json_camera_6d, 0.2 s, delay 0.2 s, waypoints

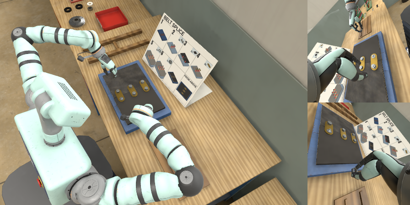R -31 68 1070, -1 55 84, 31 -79 53, 5, tips 13 27 105, 13 51 106, 6 37 55. L -212 -135 1154, 0 55 83, -88 -40 26, 17, tips 13 -19 104, 13 -61 105, 5 -37 62. Base. Camera 1887, 0 -55 -83
{"right": {"position": [-0.031, 0.068, 1.070], "rotation": [-0.950, -0.268, 0.162, 0.313, -0.792, 0.525], "gripper": 0.005, "thumb": [0.013, 0.027, 0.105], "index": [0.013, 0.051, 0.106], "middle": [0.006, 0.037, 0.055]}, "left": {"position": [-0.212, -0.135, 1.154], "rotation": [-0.476, 0.733, -0.487, -0.880, -0.397, 0.261], "gripper": 0.017, "thumb": [0.013, -0.019, 0.104], "index": [0.013, -0.061, 0.105], "middle": [0.005, -0.037, 0.062]}, "base": [0.000, 0.000, 0.000]}

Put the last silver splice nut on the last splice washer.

{"right": {"position": [-0.034, 0.065, 1.071], "rotation": [-0.947, -0.269, 0.176, 0.322, -0.789, 0.524], "gripper": 0.000, "thumb": [0.013, 0.036, 0.102], "index": [0.014, 0.042, 0.103], "middle": [0.005, 0.037, 0.055]}, "left": {"position": [-0.215, -0.137, 1.156], "rotation": [-0.480, 0.730, -0.487, -0.877, -0.398, 0.268], "gripper": 0.018, "thumb": [0.013, -0.018, 0.104], "index": [0.012, -0.061, 0.105], "middle": [0.005, -0.036, 0.062]}, "base": [-0.007, 0.089, -0.057]}
